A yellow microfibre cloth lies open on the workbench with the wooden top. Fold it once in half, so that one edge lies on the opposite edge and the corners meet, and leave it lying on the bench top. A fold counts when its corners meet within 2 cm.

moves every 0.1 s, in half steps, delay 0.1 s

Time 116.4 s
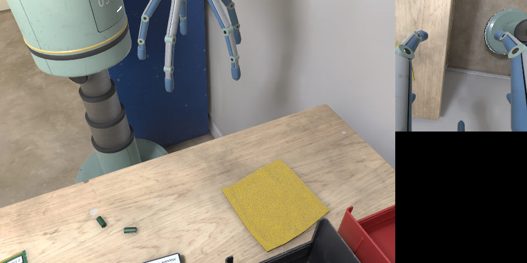C545 R495589389500600500540500592182t500400692i595469692m559581692r441581692l405469692e470469408

hold
Ri504499499l496499499
Ri515495493l485495493
Ri527491486l473491486
Ri530490483l465489479
Ri526492483l475492483
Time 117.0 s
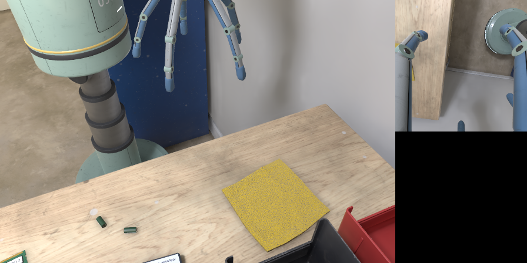C545 R495589389500600500540500592182t500400691i617462681m559581692r441581692l383462681e470468408

Ri516495487l486495488
hold
Rl497499497
Ri503499497l494498495
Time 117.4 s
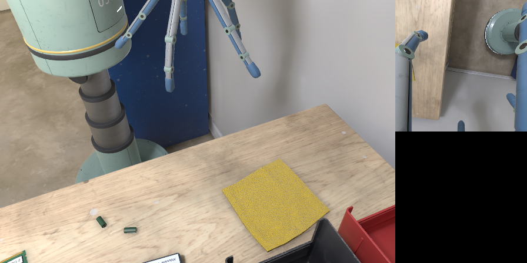C545 R495589388500600500540500592182t500400692i635456669m559581692r441581692l367457671e470468408

R504500495498496499500t500506500m497495500r503495500
R509500486496492501500t500512500m493491500r507491500
R516500474496486501500t500511500m493491500r507491500
R524502463496480501500t500508500m494491500r506491500
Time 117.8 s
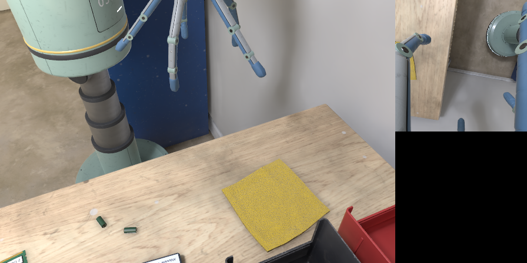C545 R497589385500600498534502594165t500411692i635456669m552572692r448572692l364456668e471469408

R527504454494474500500t500506500m494491500r506491500
R530506451494470500500t500505500m494491500r506491500
R533506445494468500500t500506500m494491500r506491500
R533508445492470500500t500507500m494491500r506491500
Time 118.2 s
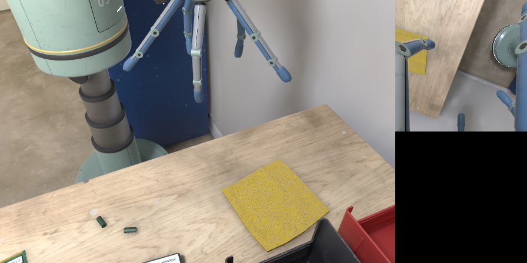C545 R504589374500600495514505599141t500419692i635456669m544561692r456561692l364456668e476474404

R531512447492470500500t500508500m493491500r506491500
R533512445492468498500t500508500m493491500r507491500
R533516445492468498500t500509500m493491500r507491500
R532518443492468498500t500509500m493491500r507491500
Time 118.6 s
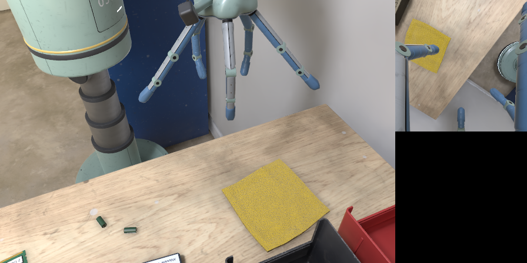C545 R510591364502600492494508599118t500429692i635456669m537550692r463550692l364456668e479480402

R534518443492470498500t500509500m497496500r503496500
R532522445492474498500t500509500m498497500r502497500
R531520447493478496500t500509500
R527520452493484496500t500499500
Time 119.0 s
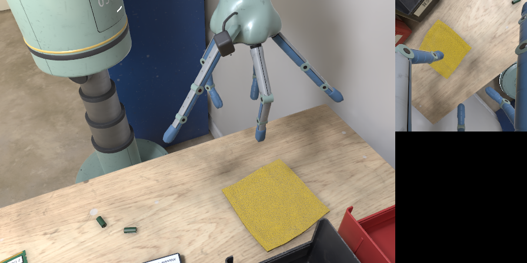C545 R518596351506599489471512595097t500443692i635456669m532543692r468544692l364456668e486493397

R522520461493490496500t500511498i501500499m492489498r508489498l500500499
R518518470493496496500t500503500i503499497m500499500r500499500l498499497
R510514482493500496500t500501500m501501500r499501500
R504512495493500496500t500498501i505498495m504505501r496505501l491497492
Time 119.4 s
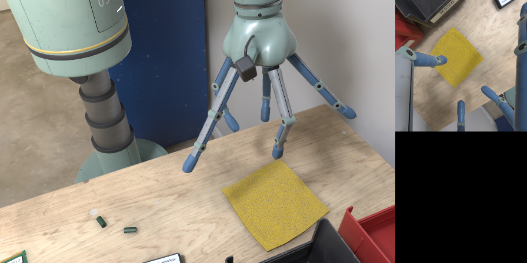C545 R522599344509599485468517593090t500447691i635456669m529540691r471541691l368457672e488500394

R502504501495500496500
Rr499501500l495498495
Rl497499497
hold
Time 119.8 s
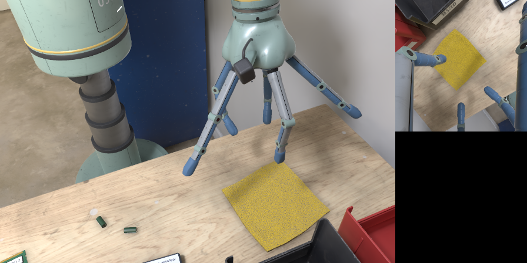C545 R522600344510598483468519593092t500447692i636456668m531542692r469542692l364456668e487499395

hold
R501506498t500504500i502499497m498497500r502497500l498500498
R502514499500498500500t500509500m495493500r505493500
R504524499501496502500t500512500i503499497m493490500r507490500
R505534497501496502500t500512500m493490500r507490500
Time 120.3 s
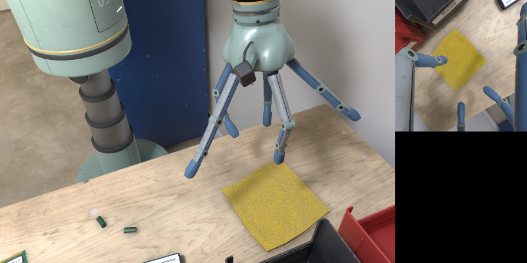C545 R523601344510598484467519593085t500452692i633457670m528539692r471540692l364456668e488500395

R506544495501496502500t500513500m493490500r507490500
R505550497501494502500t500513500m492490500r507490500
R507554496501494502500t500502499m499498499r501499499
R507554496499494502500t500513496i501500498m493490497r507490497l499500499
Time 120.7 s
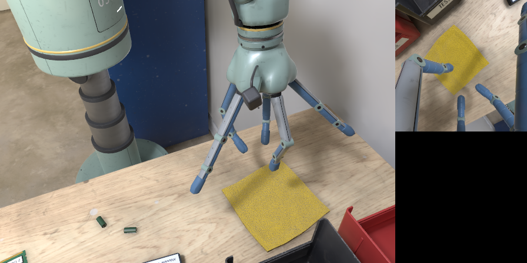C545 R523610343508599486463516592052t500469692i635456669m519526692r481527692l365456669e490510393

R505556497499496502500t500503500i504499496m498497500r502498500l497499497e500552492
R503550497499496502500t500502501r502498501
R502548501t500503500i506498495m498497500r502498500e495546488
R504538499500498500500t500499500i503499497m500500501r501499500l495498495e489534488
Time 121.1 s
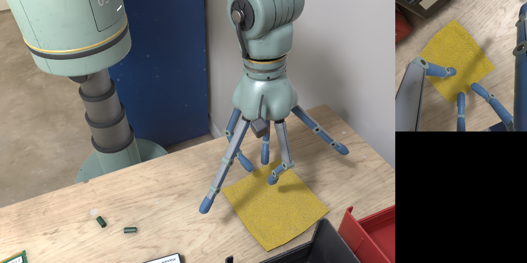C545 R525623343506599486459515590040t500474691i634456670m515521691r484522691l366456669e490526391

R500532500i504499496m501501500e488528490
R501524498r499501501e491520495
R502516499e494512498
R501512498
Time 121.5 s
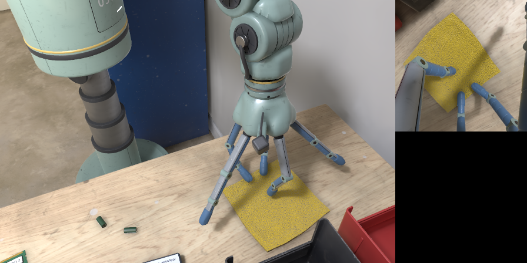C545 R525629343506599487459514590040t500474691i638455665m516521691r485521691l364456668e489532390

hold
hold
hold
R498504499
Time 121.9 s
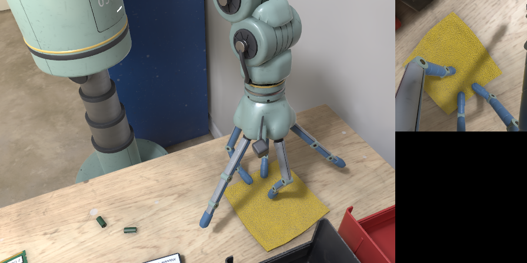C545 R525630343506599487459515590040t500474691i639455665m516521691r485521691l364456668e489533390

hold
R497504503
R495502509m500500501
R492502520502500501500
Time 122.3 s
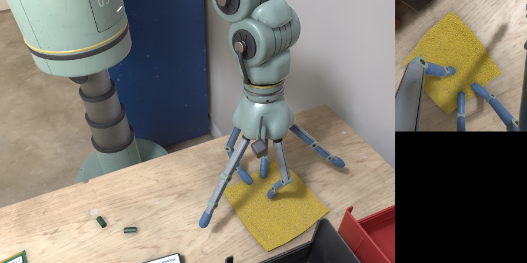C545 R525630343506599487459515590038t500474691i639455665m515520691r485520691l364456668e489532390

R486502533
R483502541504500501500
R480502546r498503501
R480502546505500504500m502503501r498503501
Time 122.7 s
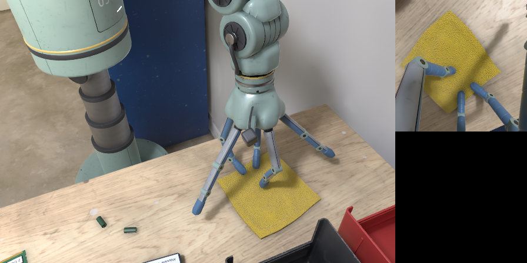C545 R521630351506599488459513590036t500474691i639455665m513518691r486519690l364456668e489520392

R483500543m503505502r497504502
R488502534503500503500
R490502524m503504501
R494498513
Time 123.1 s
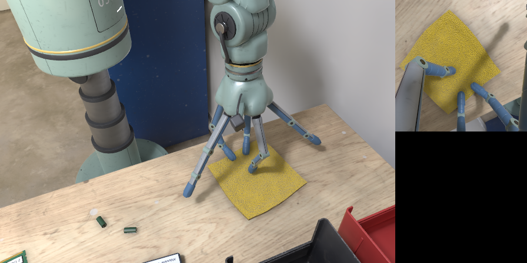C545 R518630358505599490459511591039t500474691i639455665m515520691r485521691l364456668e489516394

R498492506502500501500m503504501r498503501
R498482506504498501500
R495472511506496502500m500500501r500501500
R490468520507492504500m498498499r501498499
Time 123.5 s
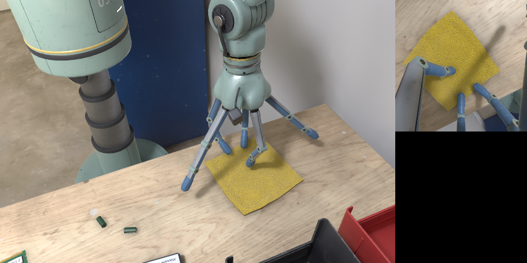C545 R517627361504600492458509590044t500474691i639455665m517524693r483523692l364456668e488511394

R488466526511488505500
R490470524511488505500
R493478517509492505500
R494488513507494504500
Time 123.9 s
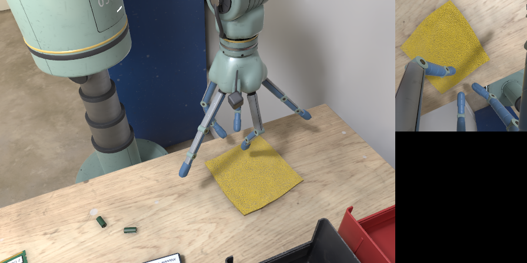C545 R514621366501600498451503587041t500474691i639455665m516522691r484522691l364456668e488506395

R496496505504498501500
hold
hold
hold
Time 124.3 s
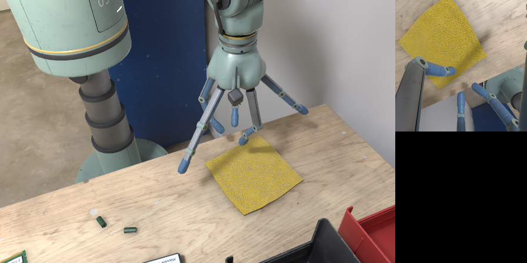C545 R514620367500600500450500587041t500474691i639455665m516522691r484522691l364456668e487505394

R500506500
R500514500
R500522500
R500526500500498500500
